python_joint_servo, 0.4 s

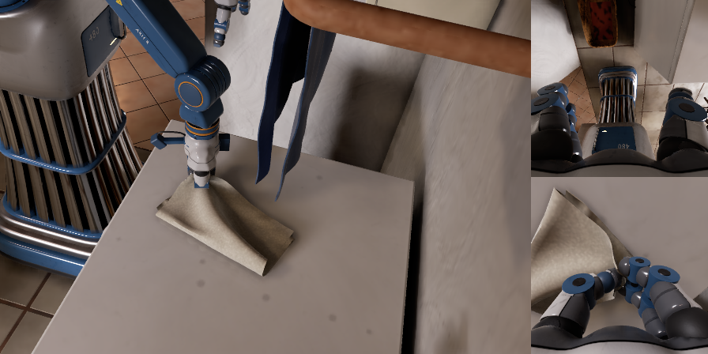R joints 16 60 -11 65 -12 49 -123, 570 -373 892, 0 0 -100, -33 94 0, 0, tips 0 -8 111, 16 8 114, -16 8 114. L joints -31 54 -10 81 -13 54 123, 515 -41 1023, 0 0 -100, 0 -100 0, 115, tips 0 72 116, 15 -71 117, -15 -71 117. Torso joints 255. Camera 787 -1014 1636, -10 67 -74, 96 25 10
right.servo_j([0.278, 1.049, -0.193, 1.128, -0.212, 0.854, -2.142])
right.gripper.move(0.000)
right.move_thumb(0.000, -0.008, 0.111)
right.move_index(0.016, 0.008, 0.114)
right.move_middle(-0.016, 0.008, 0.114)
left.servo_j([-0.535, 0.948, -0.171, 1.416, -0.222, 0.944, 2.140])
left.gripper.move(0.115)
left.move_thumb(0.000, 0.072, 0.116)
left.move_index(0.015, -0.071, 0.117)
left.move_middle(-0.015, -0.071, 0.117)
torso.move(0.255)

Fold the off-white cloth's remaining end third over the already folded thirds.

right.servo_j([0.280, 1.040, -0.182, 1.163, -0.222, 0.834, -2.174])
right.move_thumb(0.000, -0.006, 0.110)
right.move_index(0.015, 0.006, 0.112)
right.move_middle(-0.015, 0.004, 0.112)
